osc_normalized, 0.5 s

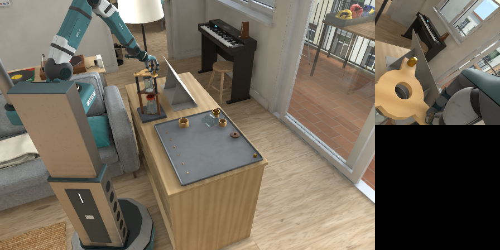R 524 -317 355, 6 -10 -99, 85 -52 10, 0, tips 15 37 124, 19 42 122, 3 60 127. Base. Camera -968 -638 1094, 79 6 -62, 5 -100 -4

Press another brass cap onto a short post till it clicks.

[0.000, 0.001, -0.001, 0.000, 0.000, 0.000, 0.32, -0.001, -0.128, 0.012, 0.003, 0.160, 0.021, 0.002, 0.118, -0.001, 0.000, 0.000, 0.000]
